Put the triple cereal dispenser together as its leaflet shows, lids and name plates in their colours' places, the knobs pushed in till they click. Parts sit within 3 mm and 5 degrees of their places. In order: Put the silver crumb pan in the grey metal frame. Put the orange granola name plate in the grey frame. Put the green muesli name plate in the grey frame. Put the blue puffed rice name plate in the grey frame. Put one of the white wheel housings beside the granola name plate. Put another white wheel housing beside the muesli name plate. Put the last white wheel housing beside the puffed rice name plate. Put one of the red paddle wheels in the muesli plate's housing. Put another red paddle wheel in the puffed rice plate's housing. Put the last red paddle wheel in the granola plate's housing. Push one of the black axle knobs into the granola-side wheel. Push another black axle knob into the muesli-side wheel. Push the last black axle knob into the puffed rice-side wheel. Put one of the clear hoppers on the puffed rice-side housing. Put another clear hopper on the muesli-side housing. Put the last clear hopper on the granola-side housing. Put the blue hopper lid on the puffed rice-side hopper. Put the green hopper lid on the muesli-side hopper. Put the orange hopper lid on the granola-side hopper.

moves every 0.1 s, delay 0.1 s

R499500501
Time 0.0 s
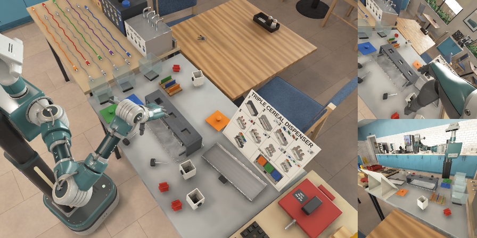C555 R473737414500600500558500581096t515488623i521606624m504606625r487607622l472604602e413726338

hold
Ri501500500r500489501l500498501
R499499501i502500500m501500500r500458494l502476507
Ri502500500m502500500r502437467l506446496
Rr503449447l507439468
Rr502477457l505461455
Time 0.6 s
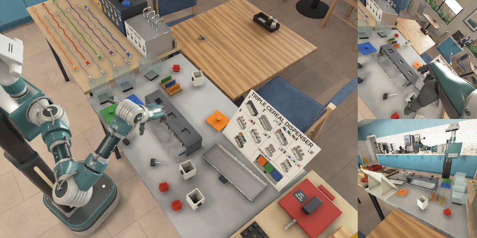C555 R473737414500600500558500581096t515488623i523605624m505606625r488550602l476562606e413726338

Rl501489465
Rr500500496l500500486
Rr500500498l501500496
Rr500500498l501500498 B499497497
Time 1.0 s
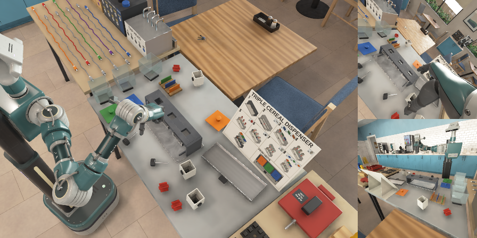C555 R473737414500600500558500582096t515488623i523606624m506606625r490539570l478538563e413726338

Rr500500498l501500498 B496491490
Rr500500498 B493481480
Rr500500498l500500499 B489472469
B485464460
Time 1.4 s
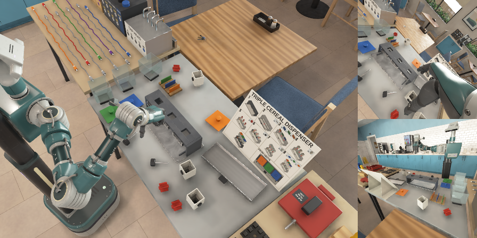C555 R475737406500600500561500580096t515488623i523606624m506606625r490539568l479538561e413726329

Rr500501499l500501499 B482459454
Rr500501499 B481455451
B481455450
B481456452
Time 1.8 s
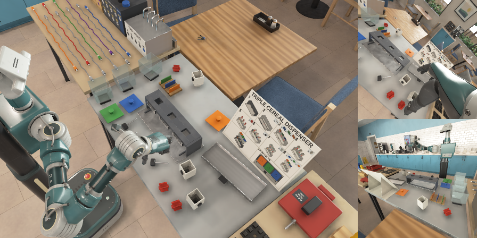C555 R481737371500600500570500571096t515488623i523606624m506606625r490540567l479539560e408726303

B483460456
B486466462
B489474470
B493482480
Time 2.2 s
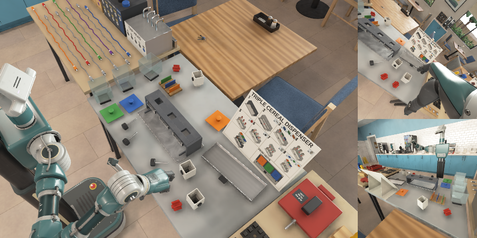C555 R481737339500600500578500562096t515488623i523606624m506606625r490540566l479539560e402726282

hold
hold
hold
hold
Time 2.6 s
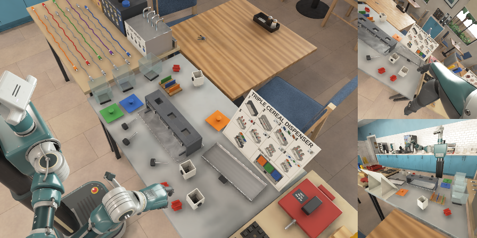C555 R481737334500600500580500560096t515488623i523606624m506606625r490540566l479539560e401726279

hold
hold
hold
hold
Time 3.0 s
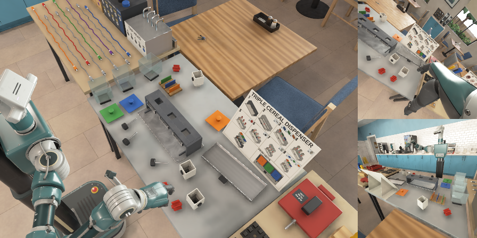C555 R481737334500600500580500560096t515488623i523606624m506606625r490540566l479539560e401726279

hold
R506507507t500505501i500492501m500495500
R515515513500499500500t500510501i500486501m500489500
R526527522t500511501i501486501m500488500
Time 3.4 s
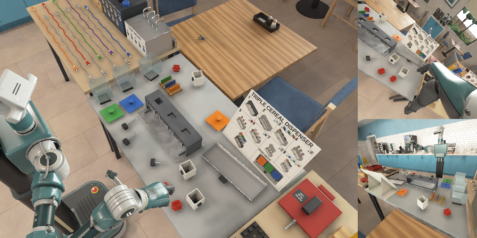C555 R484740336500600500579500561091t515493624i523597626m506601625r490540566l479539560e403726279

R535535528500499500500t500513500i501489500m500488500
R540542533500498500500t500513500i500489500m500488500
R543544535t500513500i500489500m500488500
R544545536499498499500t500511500i500496500m500488500
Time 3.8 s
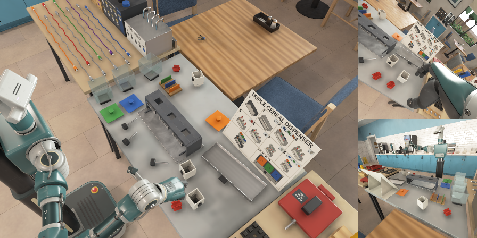C555 R499755348499600500578501563060t515509624i524582626m506585625r490540566l479539560e417726283

R544546536499498499500t500504500i500495500m501495500
R543546536500498499500t500503500m501496500
R543545536500498499500t500502500i500498500
R543545536t501516498i499493499m500491498r500500498l500500498
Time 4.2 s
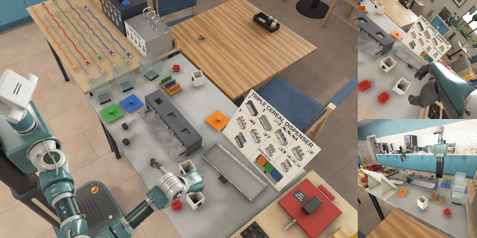C555 R516773362498600500576501565048t515515624i524578626m507578625r490540566l479539560e436730293

R544545536500498499500t500502500i500498500m500499500r500500499l500500499
R543545535i500501500l500500501
R543544535500498499500r500500501l500500501
R543544535e536522546
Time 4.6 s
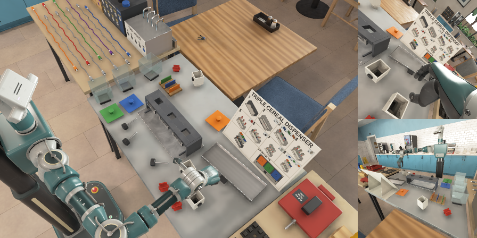C555 R533791376498600500574501567044t515518624i524577625m507577625r490540566l479539560e453738308

R543545535500498499500e536522553
R541542533
R536539529500498498500
R527531522
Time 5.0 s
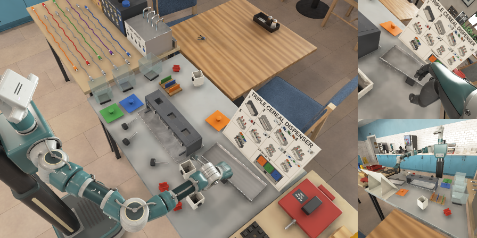C555 R550809390498600500572502569045t515517624i524577625m507577625r490540566l478539560e465747329

R518522515
R510513508500500499500
R504508504
hold
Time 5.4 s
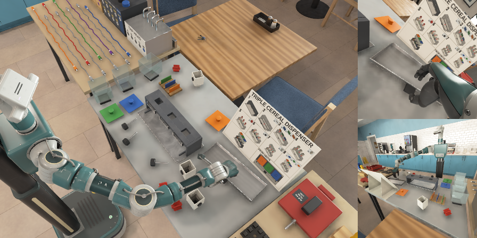C555 R555816394499600500572501570045t515517624i524577625m507577625r490540566l478539560e468752339

hold
hold
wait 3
R497498501
R497497501
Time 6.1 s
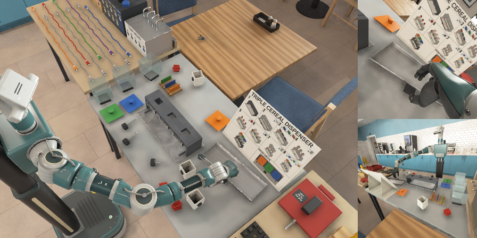C555 R555816394499600500572501569045t515517624i524577625m507577625r490540566l478539560e468752339

hold
hold
hold
R498507499
R498515497499500500500
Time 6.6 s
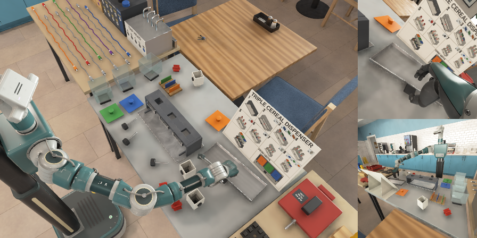C555 R555817394499600500572501569046t515517624i524577625m507577625r490540566l478539560e467752339

R497519497
R498517499
R498515500
R498513500
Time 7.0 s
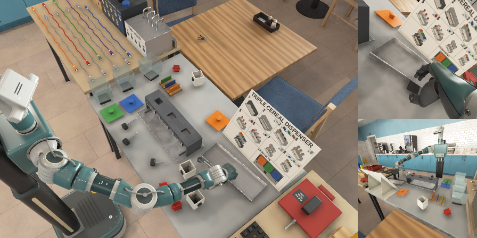C555 R555824394499600499572501569046t515517624i524577625m507577625r490540566l478539560e467755341

R498507500
hold
hold
Rt500504500i500497500m500497500
R498499500t500509500i500492500m500491500
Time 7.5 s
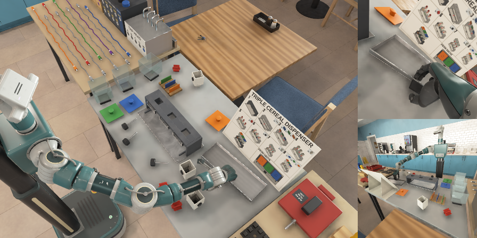C555 R555826394499600499572501569045t515517624i524577625m507577625r490540566l478539560e467756342

Rt500513500i500488500m500488500
Rt500511500i500488500m500488500
Rt500503499i500498499m499498499
Rt502518494i499493497m499492496r500501498l501500498
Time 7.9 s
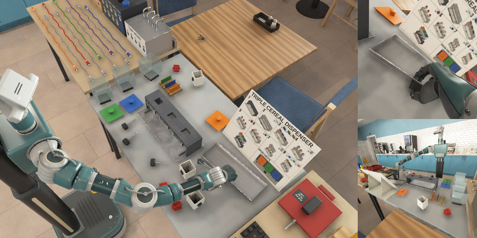C555 R555826394499600499572501569028t515525625i524568626m507567626r490540566l478539560e467756342

Rt504533486i498486494m499486492r500500497
Rt505539482i498482494m499482491r500500497l501500497
R498497501t504537483m499482492r500500497
R498491500501500499500t504538483i497480494m499480492r500500497l501500497
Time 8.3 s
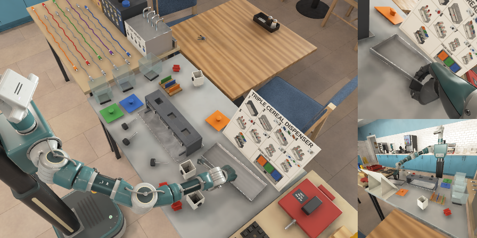C555 R555827393499600499572501569025t515528624i524568625m506568625r490540563l479539557e467757342

R498485500502500498500r500500497
R497479499503500497500t504537483m499479491r500500497l500500498
R497477500504500496500i498478492r500501497l500500498
R497477500504500496500
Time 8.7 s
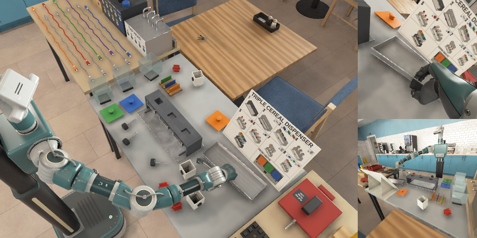C555 R555821393502600502572497569025t515529623i523569626m506568626r490540559l479539554e466754337

R498481500503500496500r500501498l500501498
R498487500
hold
Rr499501499l500501499
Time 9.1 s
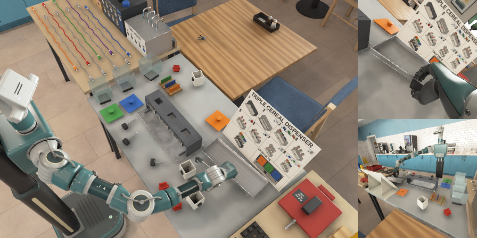C555 R555816393505600505572493569025t515529623i524568625m506568626r490541557l479540552e465753333

hold
R498498500501500499500
Rm500478489r500501499l500501499
hold
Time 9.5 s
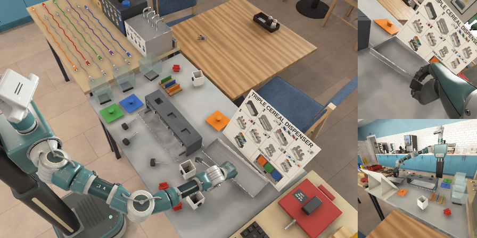C555 R555816393505600505572493569025t515529623i524568625m506568626r490542556l478541551e465753333

R498492501
R498481501e503490499
R497466501e501485494
R494453502e501482491
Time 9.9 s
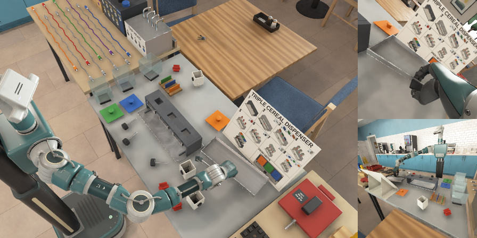C555 R555810393505600505572493569024t515529623i524568625m509569626r490542556l478542551e466749332

R485448507501501499500
R475450512
R462463517501501500500
R453479521501501500500
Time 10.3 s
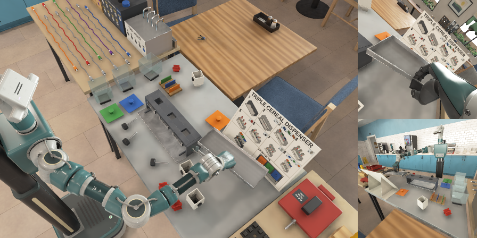C555 R546792397506600505573492568024t515529623i524568625m509569626r490542556l478542551e463742324

R447492524500502500500t506536484r500501500
R445498525
R445500525501502500500
R445501525
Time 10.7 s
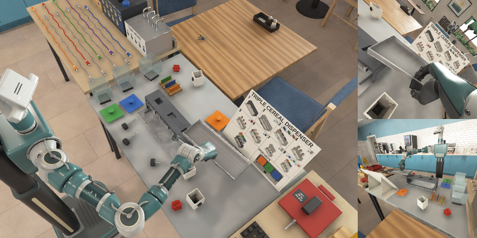C555 R528790405506600505574493567024t516529624i524568625m509568626r490543556l478542551e460741318

R445501525501502499500e498497497
R446500525
R446499525500502499500
R445500525
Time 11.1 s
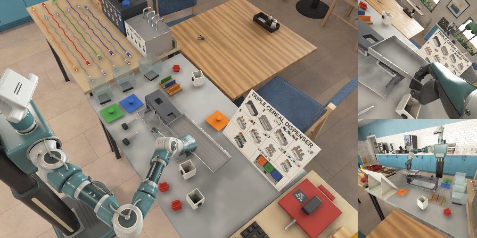C555 R504791416507600505576492565024t516529624i524568625m509568626r490543556l478542551e459741317

R445500525500502500500
R446500525
R446500525501502500500
R446500525
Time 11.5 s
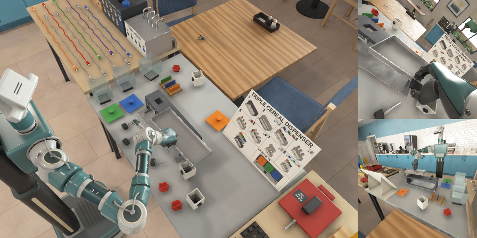C555 R482791425507600505578492563024t516529624i524568625m509568626r490543556l478542551e463744323

R445501525500502499500e514510533
R446500525
R446503525500501499500
R447509523500502500500
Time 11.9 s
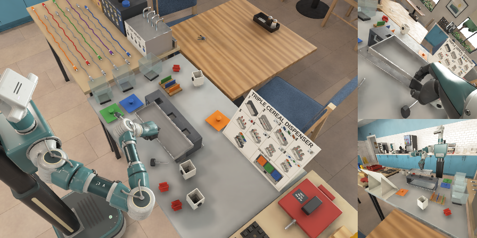C555 R461792435508600505579491561024t516529624i524568625m509568626r490543556l478542551e468749339

R455522519
R469536514t505536484i497479493m496477489e498526528
R486547509e494524513
R501548508e493520504
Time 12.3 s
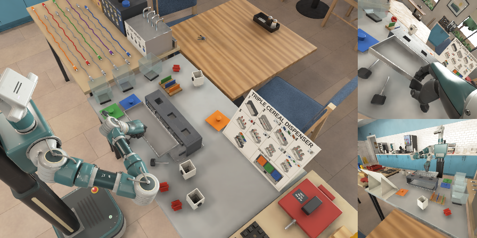C555 R448805441507600504580492560024t516529624i524568625m505568626r490543556l478542551e468760352

R512539511e495514501
R521524516m502480490e498505504
R525512519
R523506518
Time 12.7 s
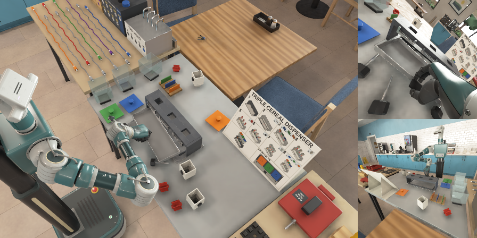C555 R454817445507600504580492560024t519528624i524569626m506567625r490543556l478542551e467763353

R516504513t500536484i497478492
R510502508
R505500504
hold
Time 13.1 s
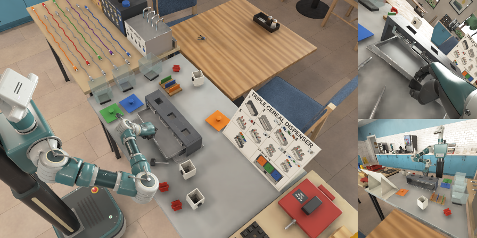C555 R461819450507600504580492560024t518528624i524568626m507567625r490543556l478542551e467764355

hold
hold
R505501503500499497500
R510504507499498496500
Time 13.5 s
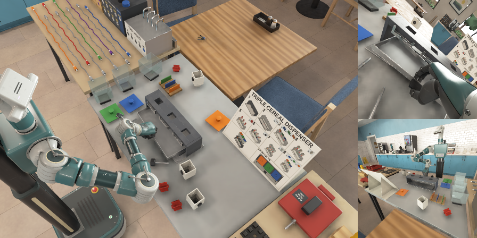C555 R461819451508600504580491560024t518528624i524568626m507567625r490543556l478542551e467764355

R514506509499497495500t500536484i497479492m498479489
R513506509499496495500
R510507506
R505507504
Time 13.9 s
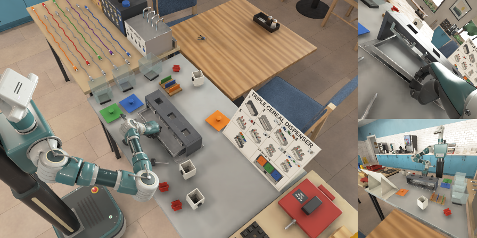C555 R467823454513599503576489564025t516528624i524568625m506567625r490543556l478542551e467764357

R502506503
R501504502
R500503501
hold
